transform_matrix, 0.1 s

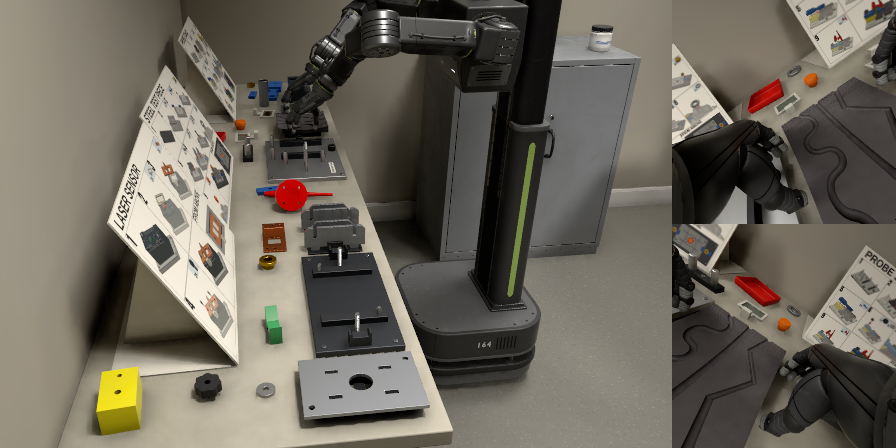R 544 -198 43, 1 16 -99, 100 -5 0, 52, tips 13 7 105, 18 72 106, 4 72 105, -10 73 102, -23 74 92. L 542 -24 42, 1 -14 -99, -100 -6 0, 52, tips 13 -7 104, 17 -72 105, 4 -72 105, -10 -73 102, -23 -74 92. Base. Camera 672 1728 644, -11 -88 -47, -99 13 0
right matrix: 0.045 0.999 0.010 0.544 0.986 -0.046 0.158 -0.198 0.159 0.003 -0.987 0.043; gripper: 0.052; thumb: 0.013 0.007 0.105; index: 0.018 0.072 0.106; middle: 0.004 0.072 0.105; ring: -0.010 0.073 0.102; little: -0.023 0.074 0.092
left matrix: 0.056 -0.998 0.005 0.542 -0.989 -0.056 -0.140 -0.024 0.140 0.003 -0.990 0.042; gripper: 0.052; thumb: 0.013 -0.007 0.104; index: 0.017 -0.072 0.105; middle: 0.004 -0.072 0.105; ring: -0.010 -0.073 0.102; little: -0.023 -0.074 0.092
base: 0.000 0.000 0.000

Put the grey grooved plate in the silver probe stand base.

right matrix: 0.045 0.999 0.011 0.544 0.986 -0.046 0.158 -0.198 0.159 0.003 -0.987 0.033; gripper: 0.053; index: 0.018 0.073 0.106; middle: 0.003 0.072 0.105
left matrix: 0.058 -0.998 0.006 0.542 -0.989 -0.058 -0.139 -0.024 0.140 0.002 -0.990 0.034; thumb: 0.013 -0.007 0.105; index: 0.018 -0.072 0.105; little: -0.023 -0.075 0.092
